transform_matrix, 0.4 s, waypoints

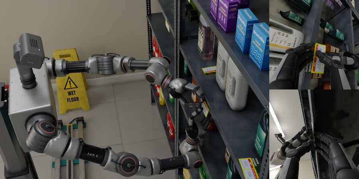R 763 -279 1237, 26 2 96, 96 -10 -26, 0, tips 0 -9 144, 23 8 147, 0 8 146, -23 8 147. L 745 -281 1293, 64 -70 -32, -49 -4 -87, 7, tips 0 13 145, 23 -11 147, 0 -11 146, -23 -8 145. Base. Camera 219 -1418 2306, 17 78 -60, 96 -26 -6
right matrix: -0.088 0.961 0.263 0.763 -0.995 -0.097 0.021 -0.279 0.045 -0.259 0.965 1.237; gripper: 0.000; thumb: 0.000 -0.009 0.144; index: 0.023 0.008 0.147; middle: 0.000 0.008 0.146; ring: -0.023 0.008 0.147
left matrix: -0.592 -0.487 0.642 0.745 -0.717 -0.044 -0.695 -0.281 0.367 -0.872 -0.324 1.293; gripper: 0.007; thumb: 0.000 0.013 0.145; index: 0.023 -0.011 0.147; middle: 0.000 -0.011 0.146; ring: -0.023 -0.008 0.145
base: 0.000 0.000 0.000

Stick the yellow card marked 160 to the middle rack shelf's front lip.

right matrix: -0.088 0.960 0.264 0.765 -0.995 -0.096 0.020 -0.279 0.044 -0.261 0.964 1.236; gripper: 0.029; thumb: 0.000 -0.028 0.145; index: 0.023 0.022 0.147; middle: 0.000 0.026 0.146; ring: -0.023 0.022 0.147
left matrix: -0.592 -0.490 0.640 0.749 -0.717 -0.043 -0.696 -0.280 0.368 -0.871 -0.326 1.291; index: 0.023 -0.012 0.146; middle: 0.000 -0.012 0.146; ring: -0.023 -0.022 0.150
